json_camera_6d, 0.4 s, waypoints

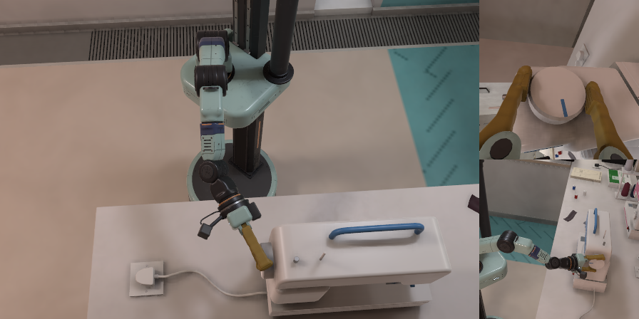R 49 219 932, 47 86 -18, -2 21 98, 75. Camera 1164, 0 -45 -89
{"arm": {"position": [0.049, 0.219, 0.932], "rotation": [-0.881, 0.460, -0.113, -0.015, 0.211, 0.977], "gripper": 0.075}}

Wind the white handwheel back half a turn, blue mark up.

{"arm": {"position": [0.050, 0.219, 0.933], "rotation": [-0.882, 0.461, -0.096, -0.026, 0.156, 0.987], "gripper": 0.100}}
